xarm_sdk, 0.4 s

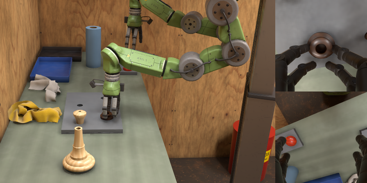R 504 -227 217, 0 0 -100, 0 100 0, 126, tips 18 -74 147, 18 74 147, -18 74 147, -18 -74 147. L 470 245 44, 0 0 -100, 13 -99 0, 39, tips 18 26 146, 18 -29 147, -18 -17 144, -18 17 144. Base. Camera 47 1624 735, 21 -90 -38, -97 -24 4
right.set_servo_cartesian([503.9, -226.6, 216.8, 180.0, -0.1, 180.0])
right.set_gripper_position(850)
right.move_thumb(18.4, -73.8, 146.7)
right.move_index(18.4, 73.6, 146.7)
right.move_middle(-18.4, 73.6, 146.7)
right.move_ring(-18.4, -73.6, 146.7)
left.set_servo_cartesian([470.5, 245.4, 43.7, 179.9, -0.1, 7.3])
left.set_gripper_position(260)
left.move_thumb(18.4, 26.1, 146.4)
left.move_index(18.4, -28.5, 147.0)
left.move_middle(-18.4, -16.7, 144.0)
left.move_ring(-18.4, 16.8, 144.3)
base.move(0.0, 0.0, 0.0)

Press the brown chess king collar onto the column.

right.set_servo_cartesian([504.0, -226.4, 216.8, 180.0, 0.0, 180.0])
left.set_servo_cartesian([470.5, 245.7, 46.5, 179.9, 0.0, 7.3])
left.set_gripper_position(157)
left.move_thumb(18.4, 16.1, 144.3)
left.move_index(18.4, -11.5, 142.4)
left.move_middle(-18.4, -12.8, 143.0)
left.move_ring(-18.4, 12.9, 143.3)
base.move(0.1, 0.0, 0.0)
